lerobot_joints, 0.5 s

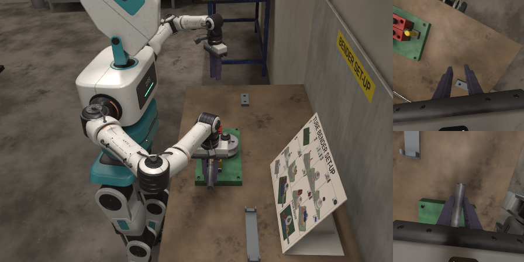R joints 85 40 -93 114 -95 87 -24, 397 -145 70, -1 -1 -100, -99 -14 1, 24. L joints 119 86 -101 122 -79 104 78, 332 391 209, 1 0 -100, -66 75 0, 30. Torso joints 408. Base. Camera 602 -1099 1038, -20 77 -60, 98 21 -6
{"right_j1.pos": 85.4, "right_j2.pos": 40.0, "right_j3.pos": -92.8, "right_j4.pos": 113.9, "right_j5.pos": -95.2, "right_j6.pos": 86.8, "right_j7.pos": -23.8, "right_grip.pos": 19, "left_j1.pos": 119.0, "left_j2.pos": 86.0, "left_j3.pos": -100.6, "left_j4.pos": 121.7, "left_j5.pos": -78.6, "left_j6.pos": 104.3, "left_j7.pos": 78.3, "left_grip.pos": 24, "t1.pos": 407.5, "forward.pos": 0.0, "left.pos": 0.0, "turn_left.pos": 0.0}

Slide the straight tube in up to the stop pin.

{"right_j1.pos": 85.3, "right_j2.pos": 39.5, "right_j3.pos": -92.8, "right_j4.pos": 113.9, "right_j5.pos": -95.3, "right_j6.pos": 86.7, "right_j7.pos": -23.5, "right_grip.pos": 0, "left_j1.pos": 119.0, "left_j2.pos": 86.0, "left_j3.pos": -100.6, "left_j4.pos": 121.6, "left_j5.pos": -78.6, "left_j6.pos": 104.3, "left_j7.pos": 78.3, "left_grip.pos": 24, "t1.pos": 407.5, "forward.pos": 0.0, "left.pos": 0.0, "turn_left.pos": 0.0}
